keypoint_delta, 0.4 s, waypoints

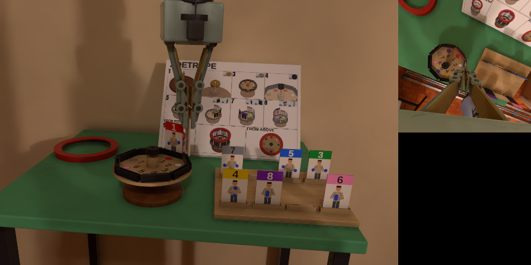R -17 199 741, 0 100 -1, 98 0 19, 1. Camera 377, 1 30 95, 100 -3 0

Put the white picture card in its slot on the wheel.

R500508500499501499499501499
